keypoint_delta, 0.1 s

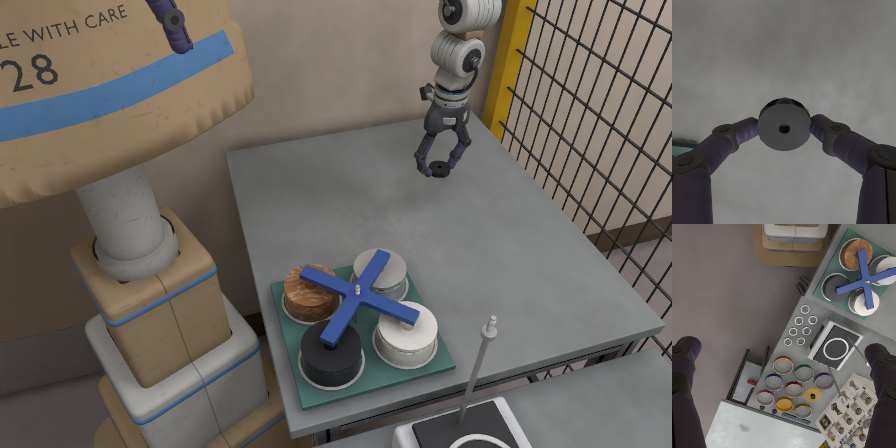R -179 168 342, 0 100 0, 78 0 63, 126, tips 0 -74 146, 0 74 147. L 199 624 819, 1 100 1, 89 -1 45, 36, tips 0 27 146, 0 -26 146. Base. Camera 740, -1 69 72, 100 1 0

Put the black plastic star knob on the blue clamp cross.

R500500500500500501500499501 L483489468480500496513499499t500482495i500525491 B500500500
